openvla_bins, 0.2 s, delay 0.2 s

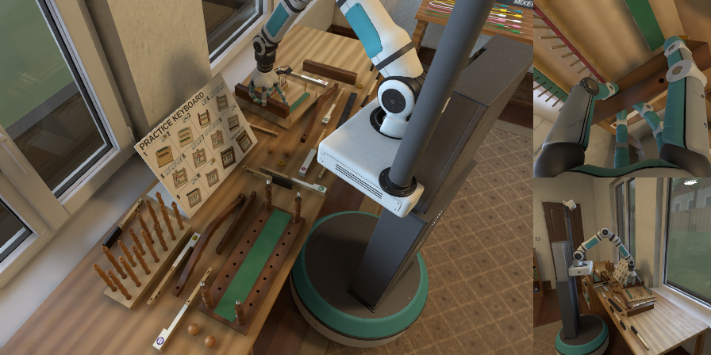R -11 -314 1456, -3 60 80, -60 63 -50, 25, tips 0 -22 146, 89 -29 145, 13 15 146, -12 15 146, -89 -29 145. Base. Camera 1017, 0 -63 -77

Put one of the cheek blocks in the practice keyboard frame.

128 131 131 128 128 128 16 128 128 128 128 128 128 128 128 128 128 128 128 128 128 128 128 128 128
